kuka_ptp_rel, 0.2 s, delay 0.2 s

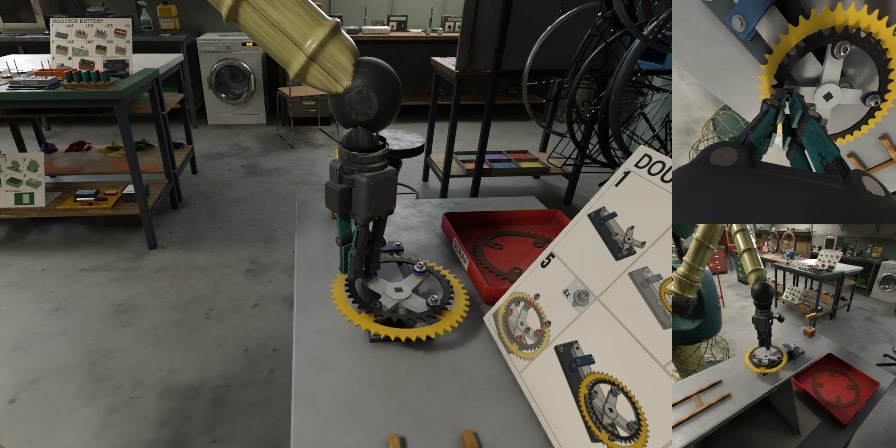R joints 149 -14 -45 123 41 -50 137, 531 -469 966, 0 -1 -100, -39 -92 1, 8. Torso joints 507. Base. Camera 75 -714 1312, 74 47 -48, 53 -85 0

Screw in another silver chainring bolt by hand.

PTP_REL {A1 0.20, A2 0.26, A3 0.43, A4 -0.09, A5 -0.45, A6 0.13, A7 6.70}
GRIP(5.6)
